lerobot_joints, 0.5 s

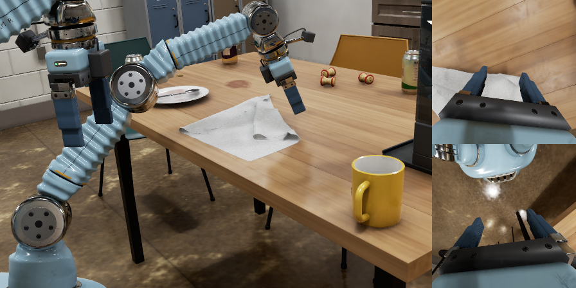R joints -60 18 -5 64 -11 114 51, 312 13 207, 0 0 -100, 0 100 0, 94. L joints 24 29 12 38 -30 85 170, 581 545 85, 31 21 -93, 25 -96 -13, 70. Torso joints 238. Camera 680 -666 439, -23 91 -35, 97 21 -8
{"right_j1.pos": -59.7, "right_j2.pos": 18.0, "right_j3.pos": -5.2, "right_j4.pos": 64.3, "right_j5.pos": -10.9, "right_j6.pos": 113.9, "right_j7.pos": 51.5, "right_grip.pos": 100, "left_j1.pos": 23.7, "left_j2.pos": 29.0, "left_j3.pos": 11.6, "left_j4.pos": 38.3, "left_j5.pos": -30.3, "left_j6.pos": 84.6, "left_j7.pos": 169.7, "left_grip.pos": 75, "t1.pos": 238.3}

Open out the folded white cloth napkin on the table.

{"right_j1.pos": -59.6, "right_j2.pos": 17.9, "right_j3.pos": -5.2, "right_j4.pos": 64.3, "right_j5.pos": -10.9, "right_j6.pos": 113.9, "right_j7.pos": 51.4, "right_grip.pos": 100, "left_j1.pos": 29.6, "left_j2.pos": 30.1, "left_j3.pos": 12.7, "left_j4.pos": 40.9, "left_j5.pos": -23.6, "left_j6.pos": 85.4, "left_j7.pos": 167.9, "left_grip.pos": 29, "t1.pos": 238.3}
